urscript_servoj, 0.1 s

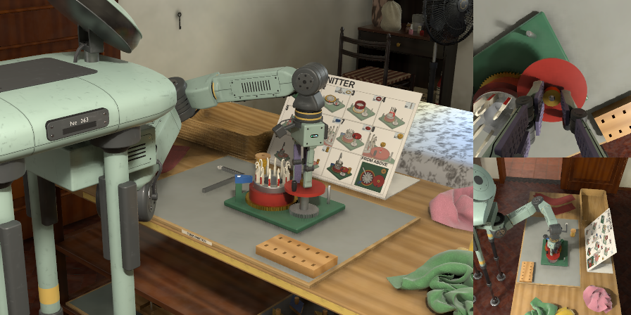R joints -37 107 72 105 68 103 136, 651 -147 119, 0 0 -100, -50 -87 0, 22. Torso joints 581. Base. Camera -648 -1124 763, 69 64 -34, 68 -73 1
servoj([-0.6373, 1.8621, 1.2503, 1.8275, 1.1949, 1.7952, 2.3813])
rq_move(208)
set_torso([0.581])
set_base([0.000, 0.000, 0.0000])

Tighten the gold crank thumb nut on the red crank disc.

servoj([-0.6375, 1.8627, 1.2507, 1.8275, 1.1945, 1.7946, 2.3728])
rq_move(176)
